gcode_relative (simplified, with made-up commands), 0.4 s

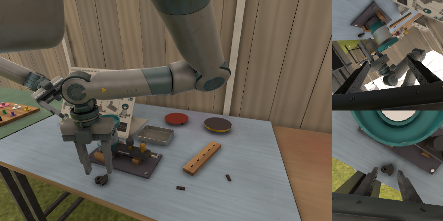R 192 -23 49, 0 -1 -100, 40 -92 1, 54. L 315 179 190, -17 -97 -19, 88 -24 42, 103. Base. Camera -105 -379 431, 83 36 -42, 39 -92 -2

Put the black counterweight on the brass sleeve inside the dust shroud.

T1 G91 G1 X-0.6 Y-0.3 Z-2.0
